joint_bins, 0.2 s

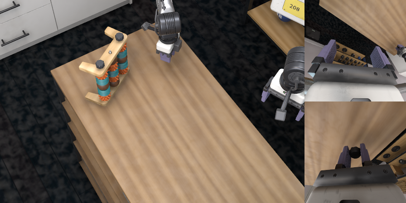R joints 58 81 -83 125 71 -73 -54, 348 -396 71, 0 0 -100, -98 -19 0, 28. L joints 92 24 -65 96 95 -115 73, 508 89 385, 0 0 -100, 0 -100 0, 94. Torso joints 356. Camera 1292 206 1516, -44 -31 -85, -58 81 0

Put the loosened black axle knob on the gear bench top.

115 122 121 120 113 142 133 47 128 128 128 128 128 128 128 255 128
